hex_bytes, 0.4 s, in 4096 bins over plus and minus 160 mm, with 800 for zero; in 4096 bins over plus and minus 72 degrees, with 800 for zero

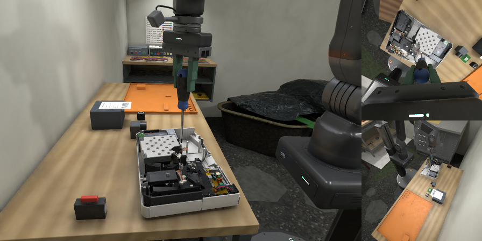R 15 139 526, 1 100 0, -75 0 66, 32. Camera 379, 2 41 91, 100 -5 0

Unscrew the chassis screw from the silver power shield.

81180077E800800800CA9
